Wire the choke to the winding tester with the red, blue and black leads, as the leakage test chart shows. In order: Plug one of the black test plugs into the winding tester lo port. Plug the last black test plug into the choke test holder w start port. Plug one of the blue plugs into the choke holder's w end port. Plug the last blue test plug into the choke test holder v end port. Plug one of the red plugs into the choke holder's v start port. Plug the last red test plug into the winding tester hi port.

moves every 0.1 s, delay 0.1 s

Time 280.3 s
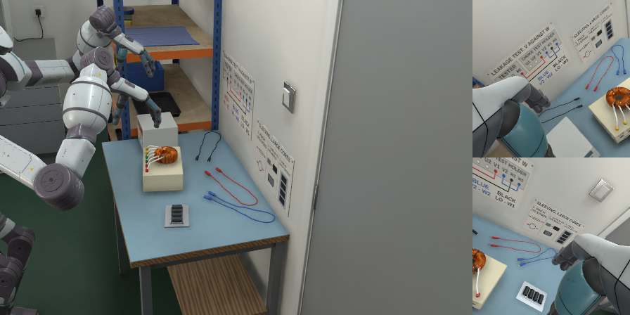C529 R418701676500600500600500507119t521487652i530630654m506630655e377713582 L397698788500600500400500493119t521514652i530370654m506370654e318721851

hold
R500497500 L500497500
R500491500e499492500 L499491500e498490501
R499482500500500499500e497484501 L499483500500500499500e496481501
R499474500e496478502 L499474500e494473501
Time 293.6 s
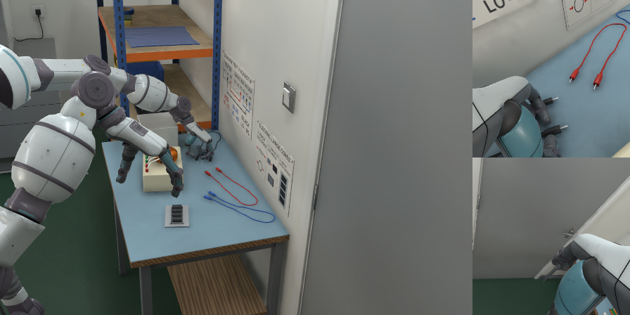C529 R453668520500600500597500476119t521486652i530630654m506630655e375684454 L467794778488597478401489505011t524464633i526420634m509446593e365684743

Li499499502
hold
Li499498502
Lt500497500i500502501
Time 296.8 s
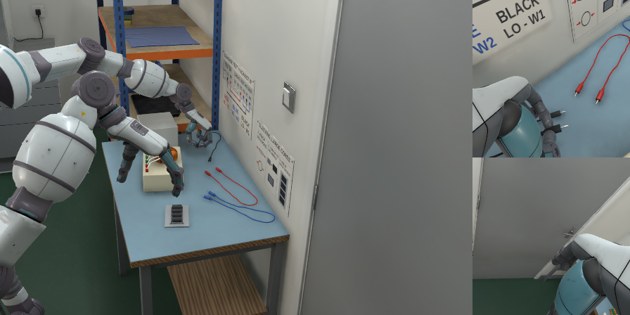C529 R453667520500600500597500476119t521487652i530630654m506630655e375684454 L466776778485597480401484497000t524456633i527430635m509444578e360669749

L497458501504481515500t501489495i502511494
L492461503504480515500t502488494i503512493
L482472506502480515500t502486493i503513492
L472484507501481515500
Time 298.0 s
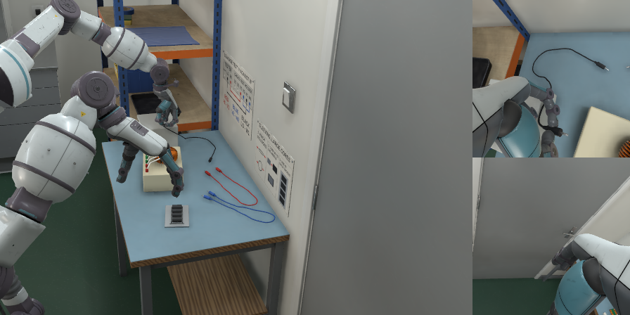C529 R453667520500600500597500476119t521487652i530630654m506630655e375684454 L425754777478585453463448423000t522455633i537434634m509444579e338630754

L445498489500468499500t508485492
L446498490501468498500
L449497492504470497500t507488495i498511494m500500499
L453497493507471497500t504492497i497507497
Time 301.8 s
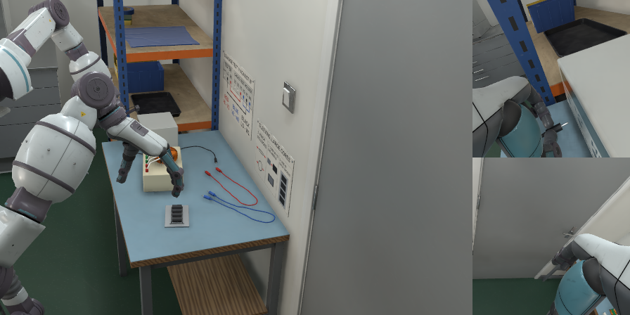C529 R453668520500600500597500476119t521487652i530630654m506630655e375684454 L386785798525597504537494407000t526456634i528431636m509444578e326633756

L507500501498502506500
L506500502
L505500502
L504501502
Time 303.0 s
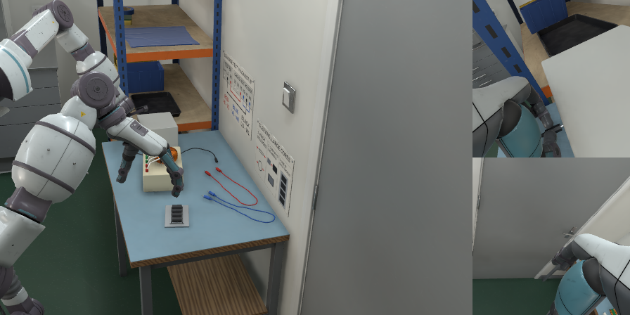C529 R453667520500600500597500476119t521487652i530630654m506630655e375684454 L390785799517599501535495407000t525456634i527430636m509444579e330635756

L501501499i502515491
hold
hold
L500500500
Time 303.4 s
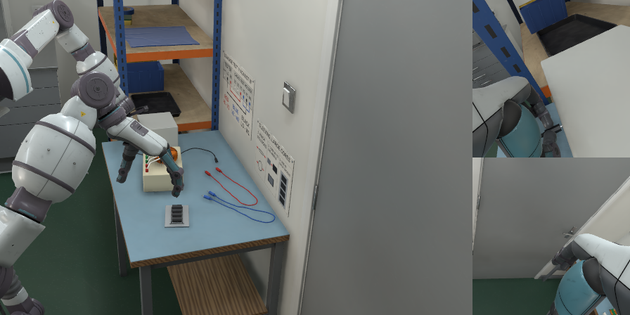C529 R453668520500600500597500476119t521487652i530630654m506630655e374684454 L390785799517598501535495406000t525456634i527431636m509444579e330635756

hold
Lt502487494i503513492
Lt502491496i502509494m500500499
L501500500500501500500t501492497
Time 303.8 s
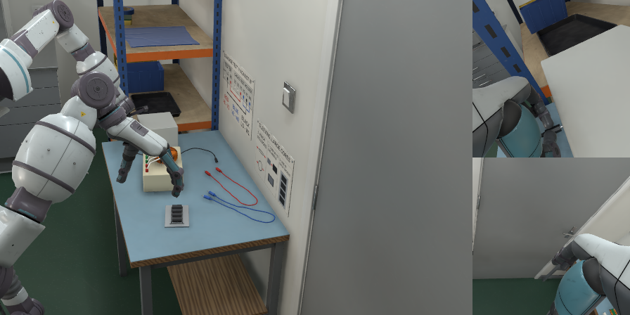C529 R453668520500600500597500476119t521487652i530630654m506630655e375684454 L390785799517598501535495407000t525456634i528431636m509444579e330635756

L502500500500502498500
L501500501501504496500t501493497i501508495
L500500501502506495500t502493497
L500501500503505494500t502491496i502510494m500500501
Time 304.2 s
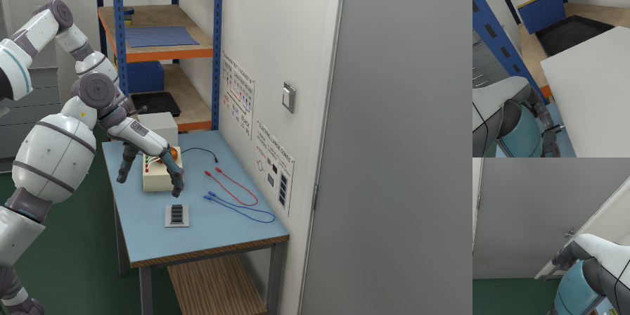C529 R453668520500600500597500476119t521487652i530630654m506630655e375684454 L390785799520598501532494406000t524456634i527431636m509444578e329635756

L500501500503504493500t502493497i502509495
L501501500502501494500
L502500500501498496500t501492496
L502500500499495500500i502510494
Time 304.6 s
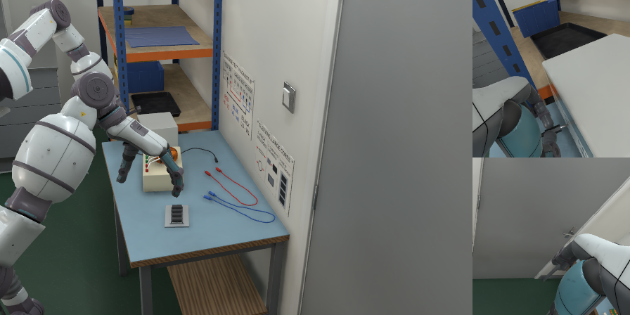C529 R453668520500600500597500476119t521487652i530630654m506630655e375684454 L390785799528596503527495404000t525456634i528430636m509444579e327634756

L501500500498494504500t502490495i502512493
L501500500497495507500t502488495i502513492
L501500500497495509500t503487494i502514491
L501500500497495509500t503485493i503516490
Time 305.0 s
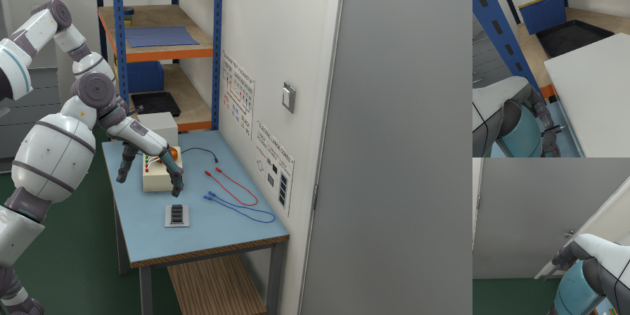C529 R453667520500600500597500476119t521487652i530630654m506630655e374684454 L391785799525597503533494406000t524456634i528431636m509444579e328634756

L501500500497495509500t503484492
L501500500496496509500t502485493i503515490
L500500500496497509500t502489495i502512493m500500499
L501500500497499507500t502490496
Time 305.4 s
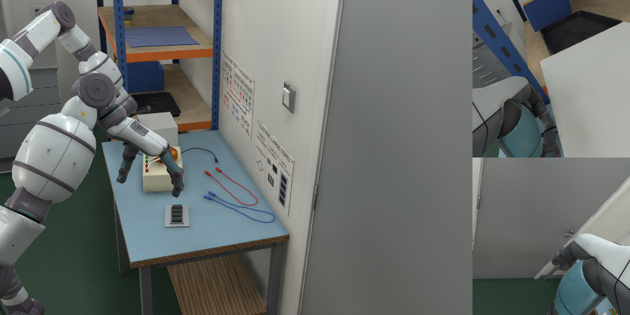C529 R453668520500600500597500476119t521487652i530630654m506630655e375684454 L390785799513599500540495408000t525456634i529430636m509444579e332636756

L501500500498502504500
L500500501500504500500t502493497i502509495
L499500500502505496500
L499500499503504493500t501493497
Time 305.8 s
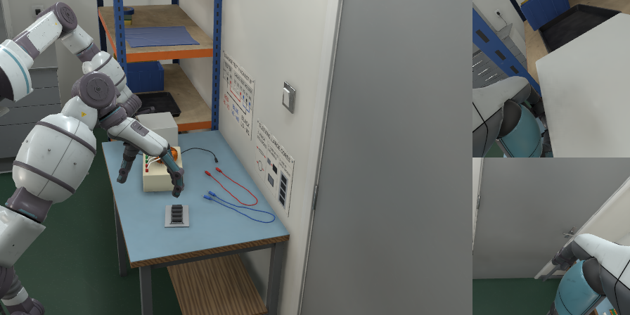C529 R453668520500600500597500476119t521487652i530630654m506630655e375684454 L390785799507600497539495408000t525456634i527430636m509444578e333637756

L499500500503502492500
L499500500502500494500
hold
hold
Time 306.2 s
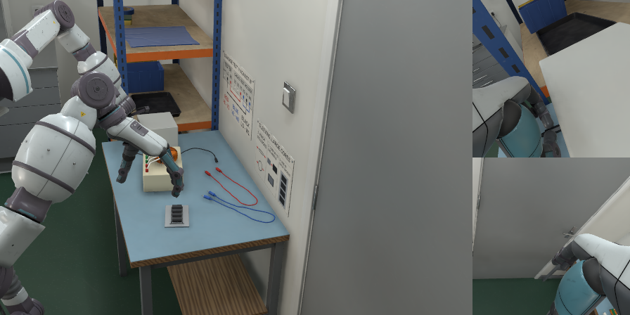C529 R453668520500600500597500476119t521487652i530630654m506630655e375684454 L390785799516599500535495407000t525456634i527430636m509444578e331635756

hold
L501500500
L502500501
hold
L503500501t501492496i502510493m500500501
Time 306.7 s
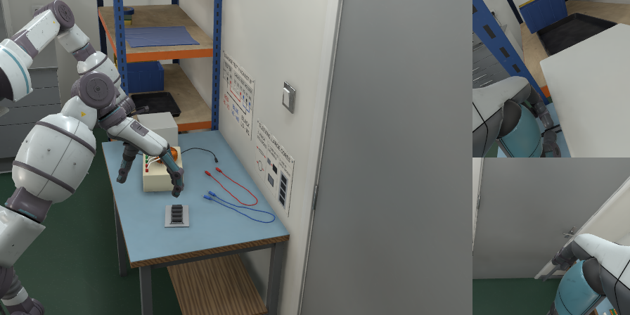C529 R453668520500600500597500476119t521487652i530630654m506630655e375684454 L390785799516599501535495407000t525456634i527430636m509444578e331635756

L504500501t502490495i502512492
L500500500t502488495i502513492
Lt503487494i503514491
hold
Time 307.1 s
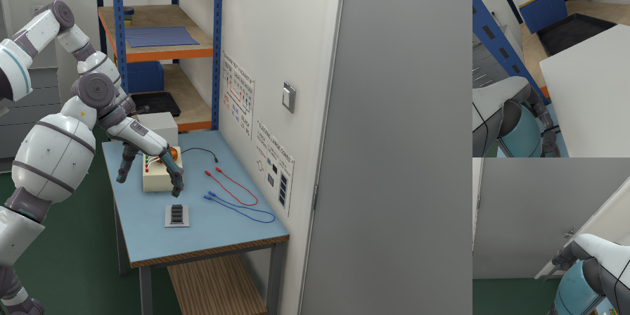C529 R453668520500600500597500476119t521487652i530630654m506630655e375684454 L391785799516599501535495407000t524456634i527431636m509444579e331635756

hold
hold
hold
L497500499t502489495i503513492
L493501498501500499500t502493497i502509494m500500499
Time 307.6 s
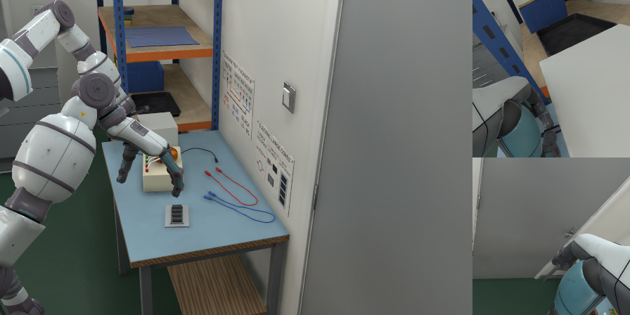C529 R453668520500600500597500476119t521487652i530630654m506630655e375684454 L391785799516599500535495407000t525456634i527431636m509444579e331635756

L490502496503500494500t501493497
L489503495505500488500
L491503496504500489500t501492497i501509494e488501501
L494502497503500492500e487504501
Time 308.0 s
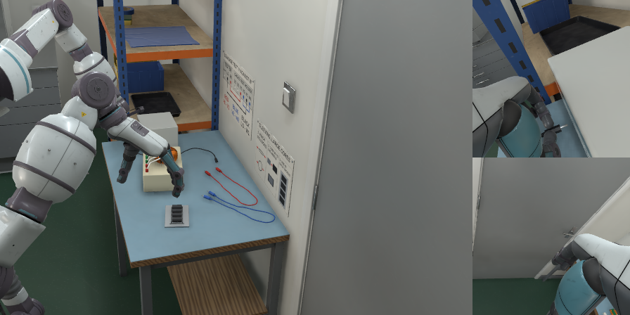C529 R453668520500600500597500476119t521487652i530630654m506630655e375684454 L388786798524597504535495406000t525456634i528431636m509444578e328634756

L497502498502500494500m500500501e486505501
L497501499502500495500i502509495e484507501
L498499500502500495500t501493497e475510501
L497499500502500496500e469514501
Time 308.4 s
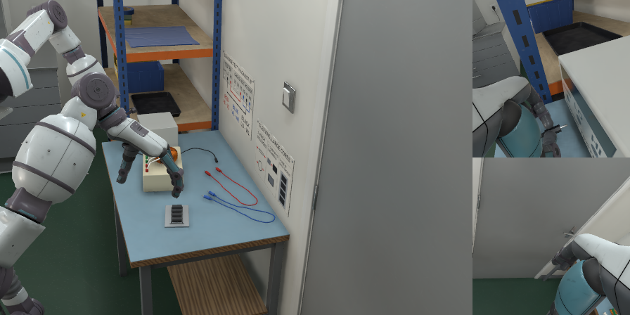C529 R453668520500600500597500476119t521487652i530630654m506630655e374684454 L386786798533594507534495406000t525456634i527431636m509444579e323636756

L495503498502499496500e468518500
L497504497501500497500e478514500
L499503497500500498500
L501500499
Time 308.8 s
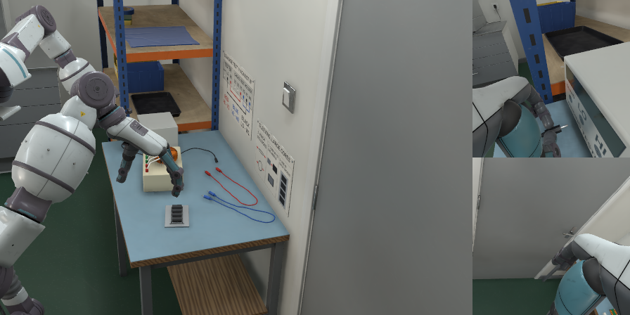C529 R453668520500600500597500476119t521487652i530630654m506630655e375684454 L385787797538592509535495406000t525456634i528431636m509444579e312642757

hold
hold
L501499501500500501500
L502497502499500504500
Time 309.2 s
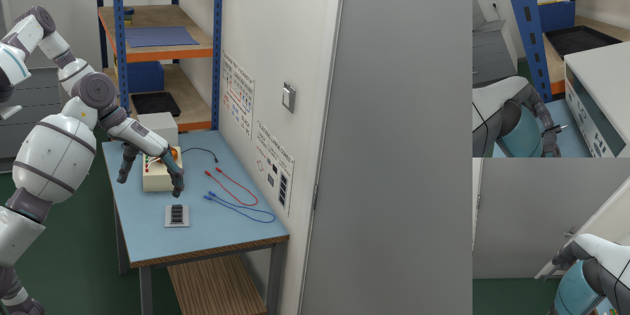C529 R453668520500600500597500476119t521487652i530630654m506630655e374684454 L385787797539592509535495406000t525456634i528431636m509444579e311642757

L504496502498499506500
L505495502497499507500
L506495502497499507500
L505495503497499508500
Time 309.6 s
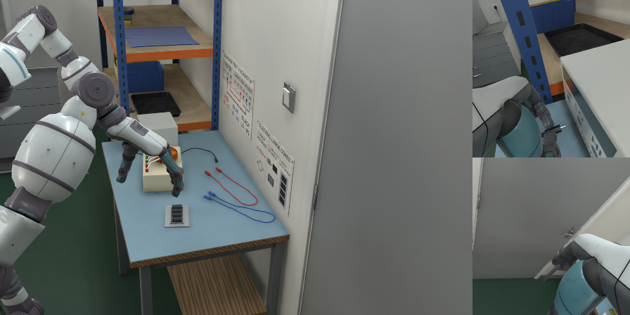C529 R453668520500600500597500476119t521487652i530630654m506630655e374684454 L386786797532594507536495407000t525456634i528431636m509444579e313641757

L505495502498499508500
L505496502498500507500
L506497501498500504500
L506498502499500502500
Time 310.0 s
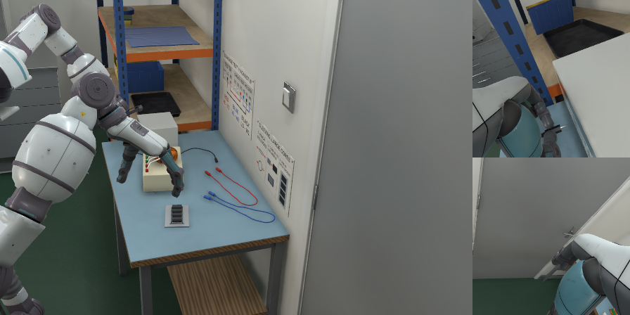C529 R453668520500600500597500476119t521487652i530630654m506630655e374684454 L388784798522597505537496407000t525456634i528431636m509444579e317640757

L505499502
L504500502500500501500
L503500501
L503500501
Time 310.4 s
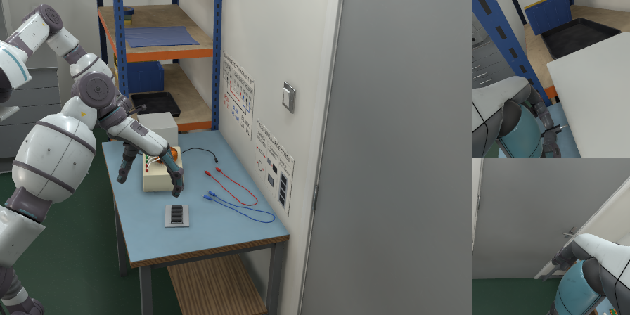C529 R453668520500600500597500476119t521487652i530630654m506630655e374684454 L390783799520598504537496407000t525456634i528431636m509444579e318640757

L502500501
L502500501
L503500501
L503500501
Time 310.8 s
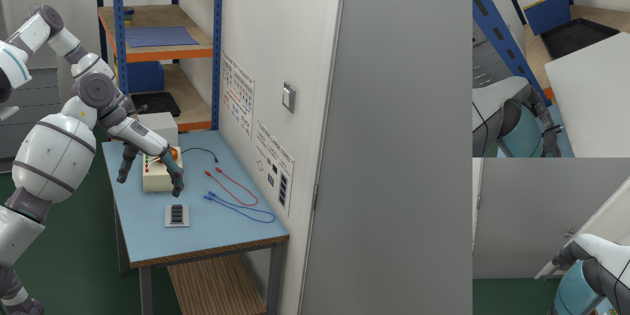C529 R453668520500600500597500476119t521487652i530630654m506630655e374684454 L391783799520598504537496407000t525456634i528431636m509444579e319641757

L503500501
L503500501
L504500501t502491497i502510494
L505500502t502490496i502511493
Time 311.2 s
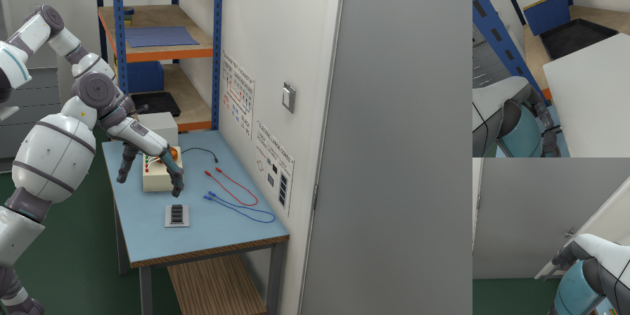C529 R453668520500600500597500476119t521487652i530630654m506630655e374684454 L391783799520598504537496407000t525456634i528431636m509444579e320641757

L500500500t502488495i502513492
Lt502487494i502514491
hold
hold
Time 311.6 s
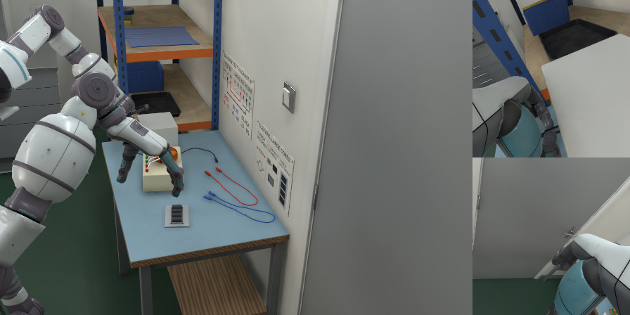C529 R453668520500600500597500476119t521487652i530630654m506630655e374684454 L392783799520598504537496407000t525456634i528431636m509444579e320641757

hold
hold
Lt502486493i503515490
L500500501500500498500t502484492i503516489
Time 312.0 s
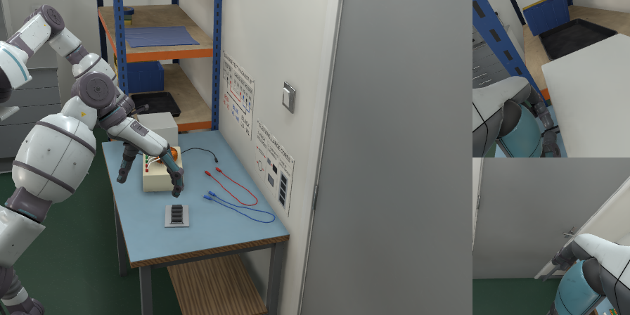C529 R453668520500600500597500476119t521487652i530630654m506630655e374684454 L392783799520598504537496407000t525456634i528431636m509444579e320641757

L501500501501502497500
L501500501502504495500
L502500501502505494500
L501500501502504493500
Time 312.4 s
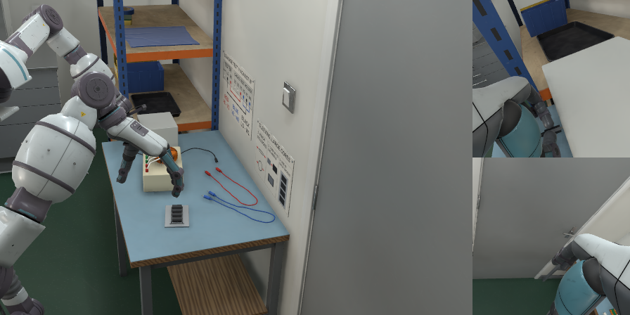C529 R453668520500600500597500476119t521487652i530630654m506630655e374684454 L392783800525597504533496406000t524456634i528431636m509444579e319641757

L501500500502503493500
L501499499502501494500
L501499499501498496500
L501499499500496500500
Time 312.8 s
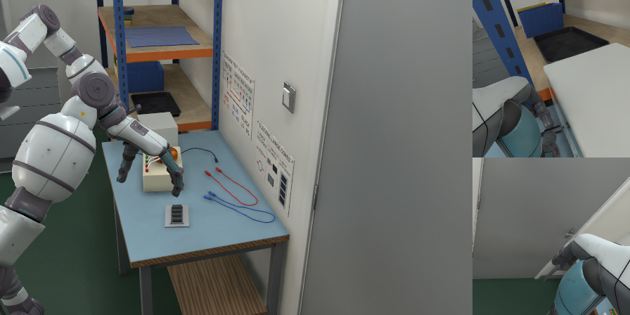C529 R453667520500600500597500476119t521487652i530630654m506630655e375684454 L392783800533594506530495405000t524456634i528431636m509444579e316640757

L502499500498495505500
L502499500497495508500
L501500500497495508500
L501500500497495508500
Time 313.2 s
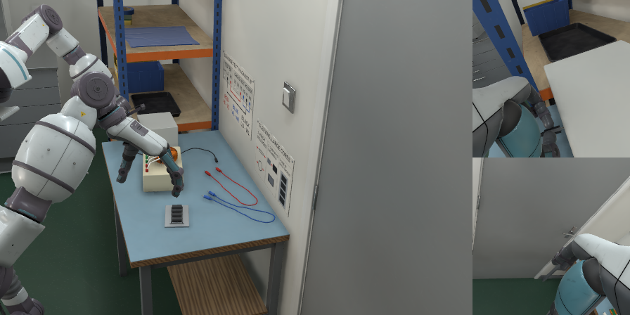C529 R453668520500600500597500476119t521487652i530630654m506630655e374684454 L393783800526596505537495407000t524456634i528431636m509444579e318641757

L501500500497495509500
L500500501496496509500
L500501501496496509500
L500500501497499507500
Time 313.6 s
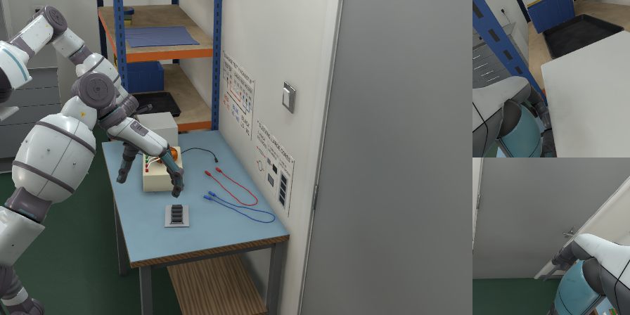C529 R453668520500600500597500476119t521487652i530630654m506630655e374684454 L392783800515599502543496410000t524456634i528431636m509444579e322642757

L499500500499502504500
L498501501500504499500t504485493
L498501500502505495500
L498500500503503493500
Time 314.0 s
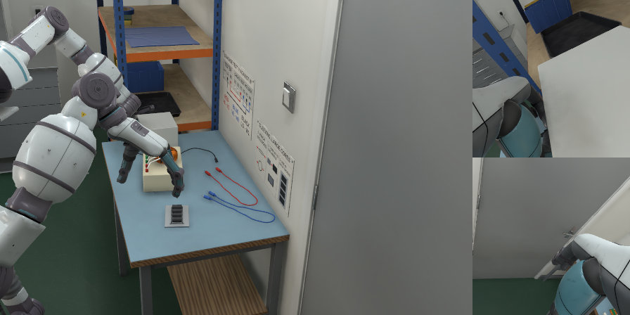C529 R453668520500600500597500476119t521487652i530630654m506630655e374684454 L392784800512599501540496408000t524456634i528431636m509444579e324642757

L499500500503501493500
hold
L500500500500500498500
hold
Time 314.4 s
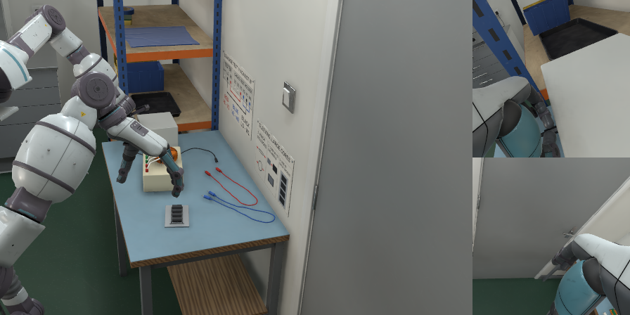C529 R453668520500600500597500476119t521487652i530630654m506630655e374684454 L392784800520598504538496407000t524456634i528431636m509444579e321641757

hold
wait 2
L501500501
L502500501
L503500501
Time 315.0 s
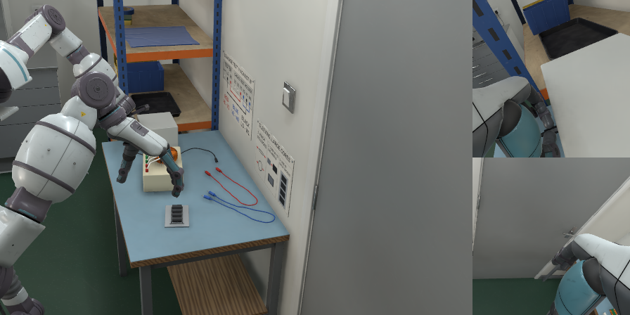C529 R453668520500600500597500476119t521487652i530630654m506630655e374684454 L392784800520598503538495407000t524456634i528431636m509444579e321641757

L504500502
L500500500
hold
hold
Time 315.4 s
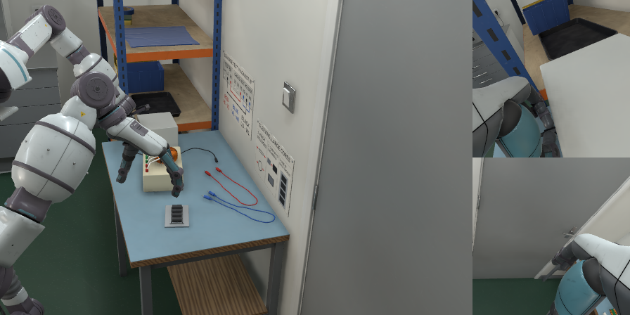C529 R453667520500600500597500476119t521487652i530630654m506630655e374684454 L393784800520598503538495407000t524456634i528431636m509444579e321641757

hold
hold
hold
L496500499
L492500497501500499500
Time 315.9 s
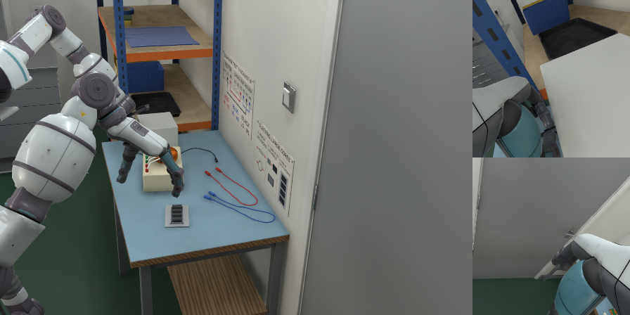C529 R453668520500600500597500476119t521487652i530630654m506630655e374684454 L393784800520598503538495407000t524456634i528431636m509444579e321641757

L487501495503499495500
L484502494505499490500
L484503493506499487500
L485504494506500487500t503486494i502515490e479503499
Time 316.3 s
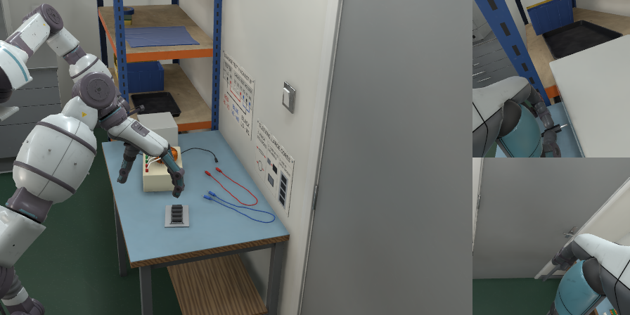C529 R453668520500600500597500476119t521487652i530630654m506630655e375684454 L389784798527596507538496408000t525456634i528431636m509444579e318640757

L492503496503500491500t504485493i503516489e484505499
L498502498501500496500t503487494
Lt503485493i501517488
L500500500t502489495i503512492m500500499
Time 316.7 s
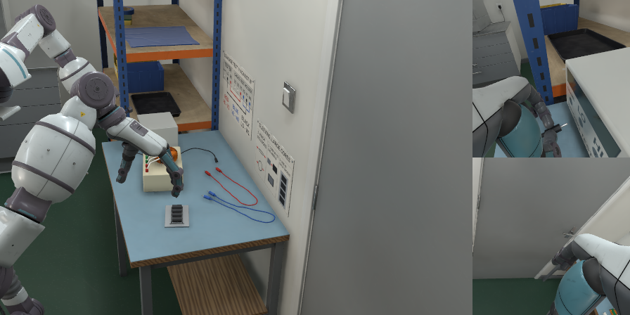C529 R453668520500600500597500476119t521486652i530630654m506630655e375685454 L385785797539592511538496407000t526456634i527431636m509444579e312641757

Lt501493497i502509494
hold
hold
hold
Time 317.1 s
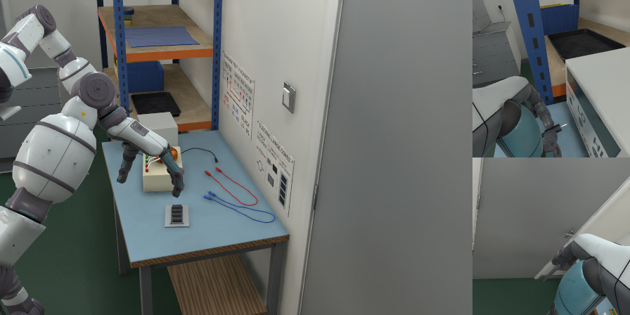C529 R453668520500600500597500476119t521487652i530630654m506630655e375684454 L385785797538592512538496407000t526456634i528431636m509444578e312641757

L500500500
hold
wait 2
L501500501499500502500
L503500502498501506500
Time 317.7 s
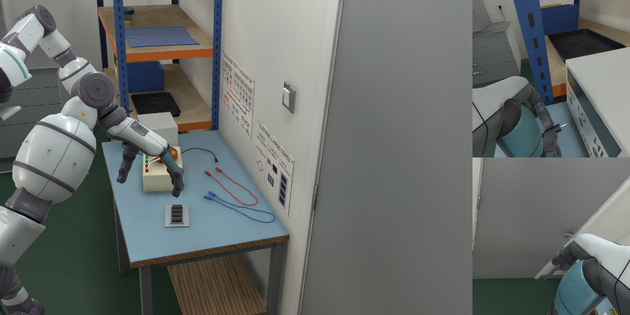C529 R453668520500600500597500476119t521487652i530630654m506630655e375684454 L385785797538592511538496407000t526456634i527431636m509444578e312641757

L505500503497502510500
L506500504496502511500
L506500503496501511500
L506500503496501510500
